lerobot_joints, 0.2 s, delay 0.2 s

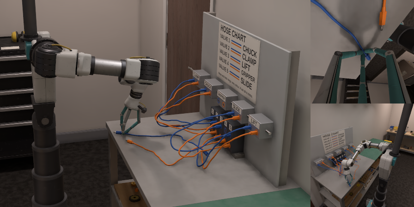R joints 84 12 -111 104 92 -60 -86, 401 127 12, -23 16 -96, -97 6 24, 3, tips 0 -2 198, 11 8 197, -5 5 198. Torso joints 454. Base. Camera -143 -2156 1025, 27 90 -34, 96 -29 1
{"j1.pos": 83.5, "j2.pos": 11.5, "j3.pos": -111.3, "j4.pos": 103.7, "j5.pos": 91.5, "j6.pos": -60.3, "j7.pos": -85.7, "grip.pos": 2, "thumb_x.pos": 0.0, "thumb_y.pos": -1.8, "thumb_z.pos": 197.8, "index_x.pos": 11.4, "index_y.pos": 8.2, "index_z.pos": 197.4, "middle_x.pos": -5.3, "middle_y.pos": 5.5, "middle_z.pos": 198.2, "t1.pos": 453.8, "forward.pos": 0.0, "left.pos": 0.0, "turn_left.pos": 0.0}

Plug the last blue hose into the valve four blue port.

{"j1.pos": 84.6, "j2.pos": 2.9, "j3.pos": -109.3, "j4.pos": 103.3, "j5.pos": 90.2, "j6.pos": -59.8, "j7.pos": -69.6, "grip.pos": 0, "thumb_x.pos": 0.0, "thumb_y.pos": -0.3, "thumb_z.pos": 197.3, "index_x.pos": -2.2, "index_y.pos": -0.8, "index_z.pos": 191.6, "middle_x.pos": 0.0, "middle_y.pos": 0.6, "middle_z.pos": 195.5, "t1.pos": 455.8, "forward.pos": 0.0, "left.pos": 0.1, "turn_left.pos": 0.0}
